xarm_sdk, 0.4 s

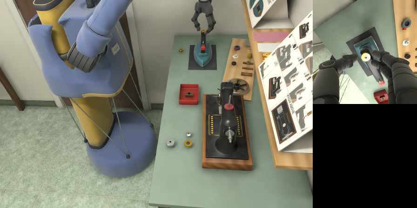R 592 294 938, 0 0 -100, 89 -45 0, 38, tips 0 -31 177, 15 29 178, -15 29 178. Base. Camera 702 -1211 1801, -21 68 -70, 97 21 -9
arm.set_servo_cartesian([591.9, 294.2, 938.2, -179.9, 0.1, 63.5])
arm.set_gripper_position(210)
arm.move_thumb(0.0, -31.0, 176.6)
arm.move_index(15.2, 28.7, 177.7)
arm.move_middle(-15.2, 29.4, 177.7)
base.move(0.0, 0.0, 0.0)

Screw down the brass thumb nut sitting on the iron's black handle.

arm.set_servo_cartesian([590.0, 293.4, 935.9, -179.8, 0.1, 85.2])
arm.move_thumb(0.0, -31.1, 176.5)
arm.move_index(15.2, 29.0, 177.8)
arm.move_middle(-15.2, 29.3, 177.8)
base.move(0.0, 0.1, 0.0)
